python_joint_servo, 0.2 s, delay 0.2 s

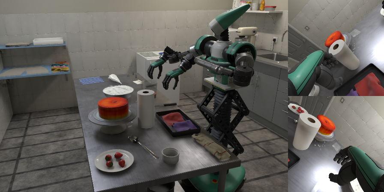R joints 55 49 -50 124 40 -83 51, 487 -129 1097, 14 2 -99, 98 14 14, 40, tips 15 19 124, 21 74 125, 4 74 125, -12 75 122, -27 77 109. L joints 73 56 -70 124 46 -76 59, 488 131 1097, 14 -1 -99, -98 14 -14, 40, tips 15 -19 124, 21 -75 126, 4 -75 126, -12 -75 121, -28 -77 109. Torso joints 350. Base. Camera 1142 1530 1594, -30 -89 -34, -94 33 -1
right.servo_j([0.967, 0.858, -0.874, 2.163, 0.693, -1.456, 0.890])
right.gripper.move(0.040)
right.move_thumb(0.015, 0.019, 0.124)
right.move_index(0.021, 0.074, 0.125)
right.move_middle(0.004, 0.074, 0.125)
right.move_ring(-0.012, 0.075, 0.122)
right.move_little(-0.027, 0.077, 0.109)
left.servo_j([1.282, 0.970, -1.218, 2.162, 0.796, -1.320, 1.032])
left.gripper.move(0.040)
left.move_thumb(0.015, -0.019, 0.124)
left.move_index(0.021, -0.075, 0.126)
left.move_middle(0.004, -0.075, 0.126)
left.move_ring(-0.012, -0.075, 0.121)
left.move_little(-0.028, -0.077, 0.109)
torso.move(0.350)
base.move(0.000, 0.000, 0.000)

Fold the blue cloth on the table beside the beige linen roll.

right.servo_j([0.965, 0.860, -0.873, 2.163, 0.694, -1.453, 0.889])
left.servo_j([1.283, 0.966, -1.219, 2.161, 0.795, -1.322, 1.033])
base.move(0.001, -0.094, -0.002)
